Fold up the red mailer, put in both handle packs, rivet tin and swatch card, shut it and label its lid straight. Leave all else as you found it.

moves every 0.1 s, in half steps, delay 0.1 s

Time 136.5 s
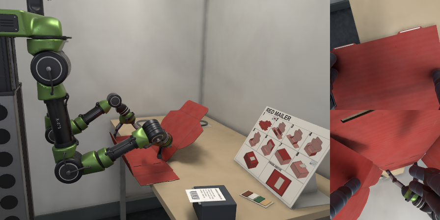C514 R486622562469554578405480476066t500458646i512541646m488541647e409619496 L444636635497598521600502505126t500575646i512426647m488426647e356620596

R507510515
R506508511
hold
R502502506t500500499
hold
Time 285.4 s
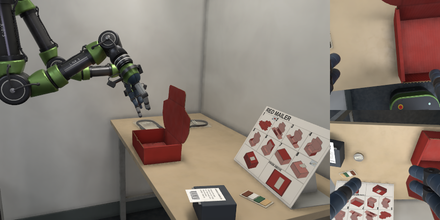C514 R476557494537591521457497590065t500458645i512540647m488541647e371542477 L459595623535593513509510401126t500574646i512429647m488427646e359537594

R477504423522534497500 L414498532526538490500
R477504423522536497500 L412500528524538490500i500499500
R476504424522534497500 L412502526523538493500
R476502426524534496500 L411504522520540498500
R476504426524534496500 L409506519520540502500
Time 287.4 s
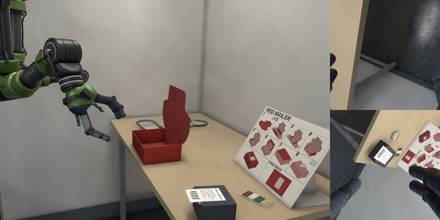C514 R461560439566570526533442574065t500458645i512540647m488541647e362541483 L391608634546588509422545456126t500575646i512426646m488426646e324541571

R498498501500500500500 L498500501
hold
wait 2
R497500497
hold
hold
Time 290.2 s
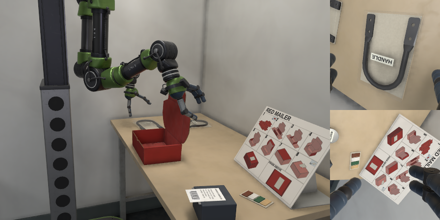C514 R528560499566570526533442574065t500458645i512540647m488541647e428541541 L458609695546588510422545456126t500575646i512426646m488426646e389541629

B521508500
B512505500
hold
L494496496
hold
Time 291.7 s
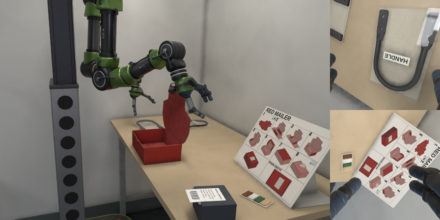C514 R534560505566570526533442574065t500458645i512540647m488541647e436541548 L463608700546588510423546456126t500575646i512426646m488426646e397541636

Lt500503498i500497499m500497499
Lt500512493i500488494m500488494
Lt500521487i500479488m500479488
Lt500523484i500476484m500476484
Lt500517487i500482487m500482487
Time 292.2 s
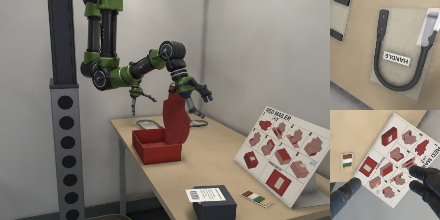C514 R534560505566570526533442574065t500458645i512540647m488541647e436541548 L463608700546588510423546456126t500590637i512411639m488411639e397541636

hold
hold
hold
L500508500497502505500t500498502i500502501m500502501
L503518501495502510500t500495504i500506503m500505503
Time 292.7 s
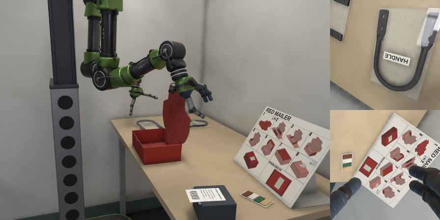C514 R534560505566570526533442574065t500458645i512540647m488541647e436541548 L463609700546588510422545456126t500602627i512398629m488398629e397541636

L508532504492504520500m500505503
L512544505487504525500t500496502i500505502m500505502
L514550506486506530500t500501499i500501500m500501500
L516552505484506530500t500496503i500504503m500504503
L516552505484506530500t500498501i500499500m500499500
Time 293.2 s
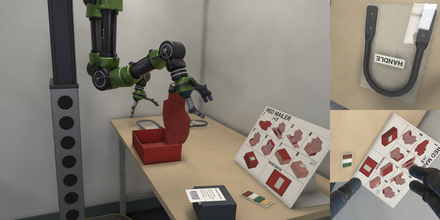C514 R534560505566570526533442574065t500458645i512540647m488541647e436541548 L465618701530595501415528456126t500598631i512406634m488405633e405542646

L514550506486506530500t500498501
L512542505489506525500
L507530502492504520500i500499499
L504516501
hold
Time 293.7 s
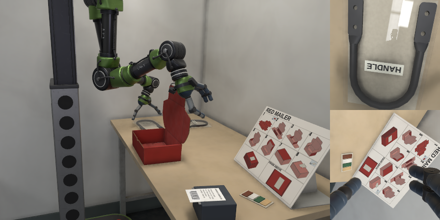C514 R534560505566570526533442574065t500458645i512540647m488541647e436541548 L468626701514599493410510457126t500596632i512405634m488405633e416540656

hold
L497500499
hold
hold
hold
L500506500499500503500
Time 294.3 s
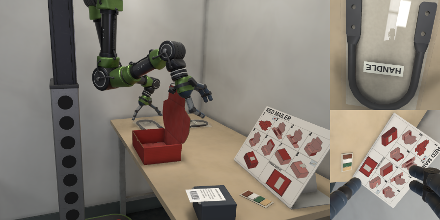C514 R534560505566570526533442574065t500458645i512540647m488541647e435541548 L468626701513599493410509457126t500596632i512405633m488405633e417540657

L500516500499500504500
L500528500500500506500
L500536500499500509500
L502542499499500511500
L503542501499500511500
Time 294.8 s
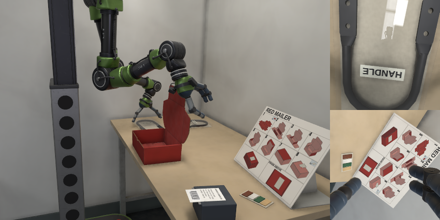C514 R534560505566570526533442574065t500458645i512540647m488541647e435541548 L468631701509599492410505457126t500596632i512405633m488405633e420539660

L500536500501500508500
L500526500500500506500
L498516501
hold
hold
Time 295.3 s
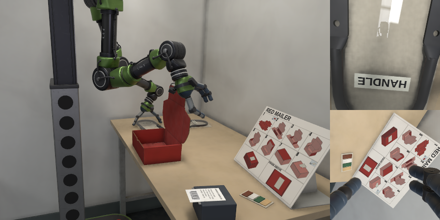C514 R534560505566570526533442574065t500458645i512540647m488541647e435541548 L468638702504600492410500457126t500596632i512405633m488405633e427537665

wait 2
L499498498t500495504i500505503m500504502
hold
Li500505503m500504502
Lt500493505i500505504m500504503
Lt500493505i500505504m500506505
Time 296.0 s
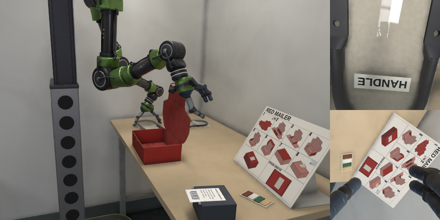C514 R534560505566570526533442574065t500458645i512540647m488541647e435541548 L468638702504600492410500457126t500591635i512409636m488408635e427537665

Lt500494504i500505503
Lt500494504i500501501m500507505
L497500499t500493504i500505503m500506503
Lt500480508i500515507m500516507
Lt500467510i500526510m500526509
Lt500463510i500529510m500528510
Lt500463510i500530510m500529510
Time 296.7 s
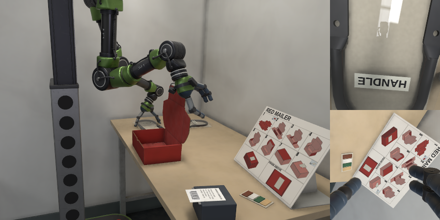C514 R534560505566570526533442574065t500458645i512540647m488541647e435541548 L468637701503600492410500457126t500582641i512414639m488414639e427537665

hold
Lm500529510
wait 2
L498498501
L498496501501500497500
L497490499
L497484499503500495500
L497478499503500495500
L497478499503500495500
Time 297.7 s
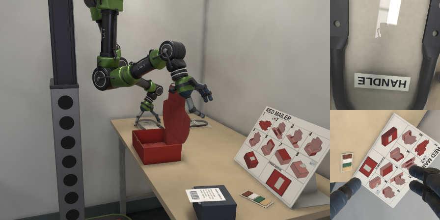C514 R534560505566570526533442574065t500458645i512540647m488541647e435541548 L468636702505600493410502457126t500582641i512414639m488414639e424538663

L497478499503500495500
L499478498
L497482499
L500486500501500497500
L498492501
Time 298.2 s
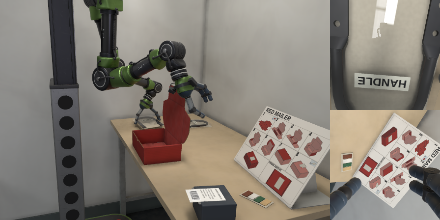C514 R534560505566570526533442574065t500458645i512540647m488541647e435541548 L468632701508600494410504458126t500582641i512414639m488414639e421539660

hold
L497498499
hold
Lt500465509i500530510m500530510
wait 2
L490484495501500496500
L479466488503502491500
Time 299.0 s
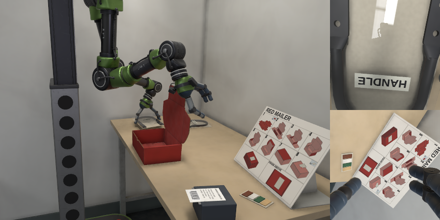C514 R534560505566570526533442574065t500458645i512540647m488541647e435541548 L468631701508599494410505458126t500583640i512415639m488414639e421539660

L465446476506504486500
L455432466508506480500
L449428451510508478500
L449432441510508478500
L454440429507508481500
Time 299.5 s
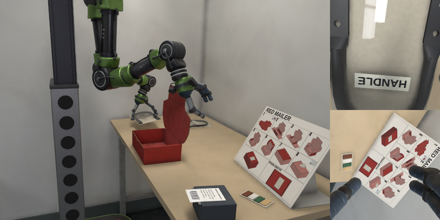C514 R534560505566570526533442574065t500458645i512540647m488541647e435541548 L461620695520598498410518461126t500583640i512415639m488414639e403542644

L460448420506506486500
L467456412505506488500
L474464405505504488500
L483470402505504488500
L492476402503504489500
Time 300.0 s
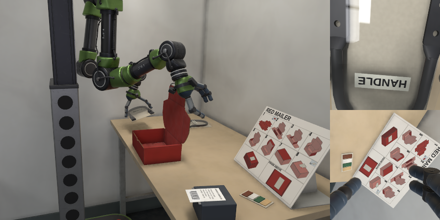C514 R534560505566570526533442574065t500458645i512540647m488541647e436541548 L455611680529596502410528466126t500583640i512415639m488414639e388539632

L504482402501504491500
L517490402502504493500
L528494403
L532496404499502496500
L531496402
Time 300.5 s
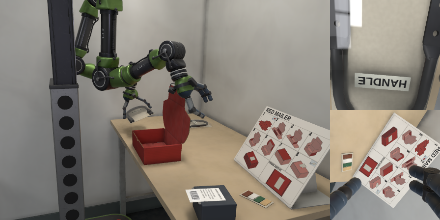C514 R534560505566570526533442574065t500458645i512540647m488541647e436541548 L457607658534594504411534469126t500583640i512415640m488414639e372535636

L531498402
L531498402499502498500
L531498402
L531496402
L531496402497502499500
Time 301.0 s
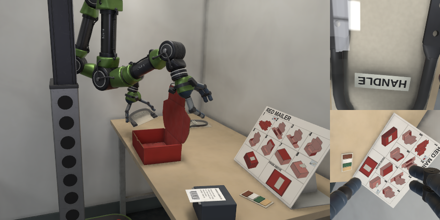C514 R534560505566570526533442574065t500458645i512540647m488541647e436541548 L462607640536593504411535470126t500582640i512415640m488414639e373536647

L533498401
L533498401497502499500
L536498402
L536498402
L538498404
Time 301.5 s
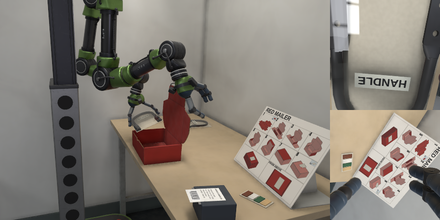C514 R534560505566570526533442574065t500458645i512540647m488541647e436541548 L470606618536593503411536470126t500582640i512415640m488414639e387540653

L538496404
L539496406
L542496407
L542496407
L543496411
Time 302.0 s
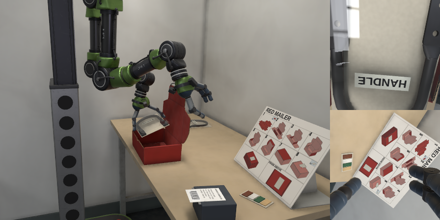C514 R534560505566570526533442574065t500458645i512540647m488541647e436541548 L478606600536593503411536470126t500582640i512415640m488414639e399542648

L534496424
L525496441
L514498466
hold
hold
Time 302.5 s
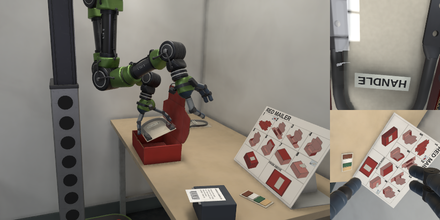C514 R535560505566570526533442574065t500458645i512540647m488541647e436541548 L485606585536593503411535470126t500582640i512415640m488414639e411541640

hold
hold
hold
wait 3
L497498503
hold
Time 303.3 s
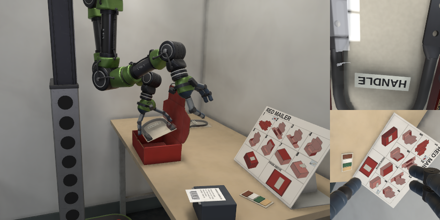C514 R534560505566570526533442574065t500458645i512540647m488541647e436541548 L485606584536593502411535470126t500582640i512415640m488414639e411541640

Li500531510m500528510
hold
hold
L498508501
L497520499
L497532499
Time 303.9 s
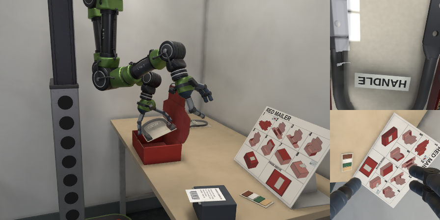C514 R534560505566570526533442574065t500458645i512540647m488541647e436541548 L485606585536593502411535470126t500582640i512415640m488414639e411541640

L497540499
L498546501
L498550501
L498552501
L496552501499500503500
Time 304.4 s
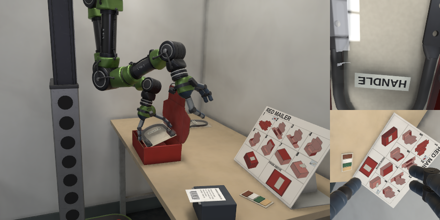C514 R534560505566570526533442574065t500458645i512540647m488541647e436541548 L485615584536593503411535470126t500582640i512415640m488414639e413541639

L496550501
L496548501
L496540501
L496532501
L496518501
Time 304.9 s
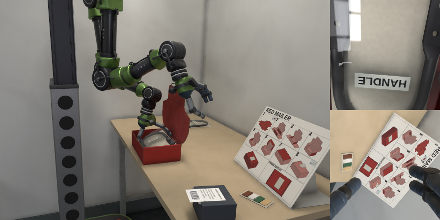C514 R534560505566570526533442574065t500458645i512540647m488541647e436541548 L485626584535594502411534470126t500582640i512415640m488414639e415541637

hold
hold
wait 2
L498502501
L498506501
L498510501
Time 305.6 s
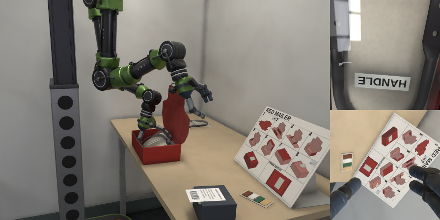C514 R534560505566570526533442574065t500458645i512540647m488541647e436541548 L485628584535594502411534470126t500582640i512415640m488414639e416541637

L498510501
L496510501
L496510501
L496510501
L497510499
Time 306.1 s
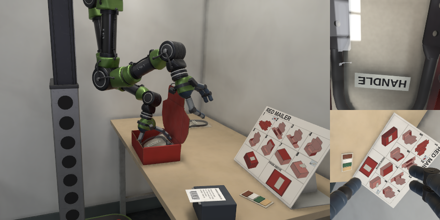C514 R534560505566570526533442574065t500458645i512540647m488541647e436541548 L485630584535594502411534470126t500582640i512415640m488414639e416541636

L498498501
hold
hold
L496498501
hold
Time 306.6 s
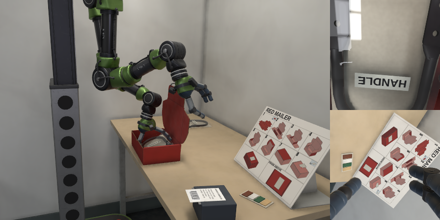C514 R534560505566570526533442574065t500458645i512540647m488541647e436541548 L485630584535594502411534470126t500582640i512415640m488414639e417541636

hold
Lt500469510i500528510m500525510
Lt500487505i500512505m500511505
Lt500501500i500499500m500499500
Lt500502499i500498499m500498499
Lm500499499
hold
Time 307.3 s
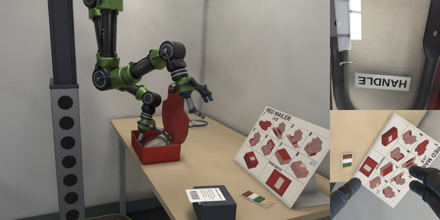C514 R534560505566570526533442574065t500458645i512540647m488541647e436541548 L485630584535594502411534470126t500585639i512413639m488413639e416541636

hold
Lt500499500
hold
hold
hold
L498482501t500503499
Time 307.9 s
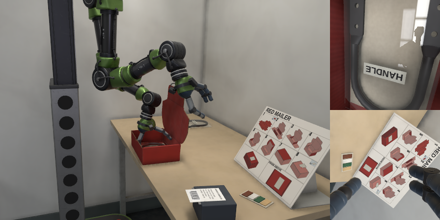C514 R534560505566570526533442574065t500458645i512540647m488541647e436541548 L485630584535594502411534470126t500584639i512413638m488413638e416541636

L496462501t500504498i500500499
L496436501
L496418501t500503498
L492406502i500499500
L489406506
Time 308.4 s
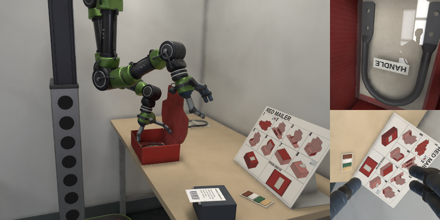C514 R534560505566570526533442574065t500458645i512540647m488541647e436541548 L485618584535594502411534470126t500587638i512413638m488413638e413541639

L487420506t500502499
L488440508
L491464505m500499500
L495482504
hold
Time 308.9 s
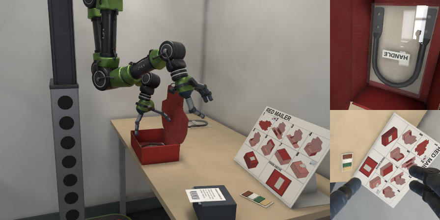C514 R534560505566570526533442574065t500458645i512540647m488541647e436541548 L483606585535594502411534470126t500589637i512412638m488412638e410541641

L498498501
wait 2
L488500521t500507495i500493495m500494495
L479500545500498500500
L464500577499496498500
L456498598501494497500m500497498
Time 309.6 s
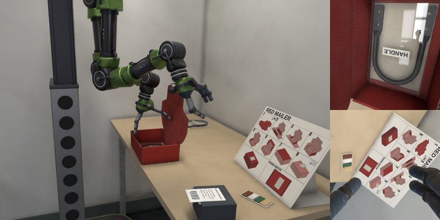C514 R534560505566570526533442574065t500458645i512540647m488541647e436541548 L482606588535594502411534470126t500594633i512408635m488408635e408542643

L451498615501494497500
L448498620501494497500
L451500621501494497500
L452500620501492497500
L455498622502490499500
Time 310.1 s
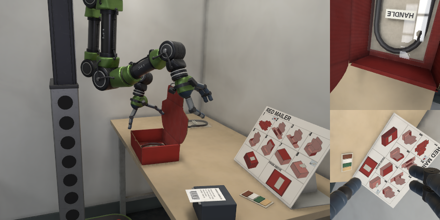C514 R534560505566570526533442574065t500458645i512540647m488541647e436541548 L472606613536593504413535466126t500596632i512406633m488405633e387540653

L457496621502490499500
L458496623501488497500
L459498622501488497500
L464500623503486497500
L468500624503486497500
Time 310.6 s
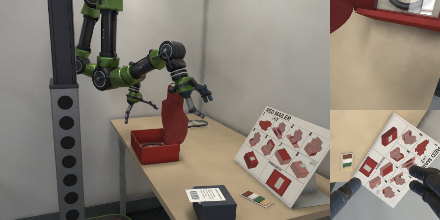C514 R534560505566570526533442574065t500458645i512540647m488541647e436541548 L464605636537593506416536460126t500596632i512406633m488405633e374536649

L471500625502486499500
L475500624502486499500
L483498617499480498500
L491496610496474495500
L508490604494466494500
